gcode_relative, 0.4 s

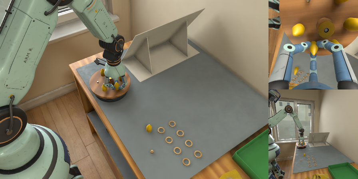R 420 162 82, 0 0 -100, 100 3 0, 17, tips 0 -15 146, 15 8 146, -15 9 146. Base. Camera 144 -459 844, 33 56 -76, 85 -52 -1

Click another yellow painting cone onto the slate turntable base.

G91 G1 X0.6 Y0.0 Z12.6 A-0.1 B-0.1 C0.0 S30.9
M100 (thumb) 0.0 -20.8 6.7
M100 (index) 21.5 13.0 9.6
M100 (middle) -22.7 13.1 9.6
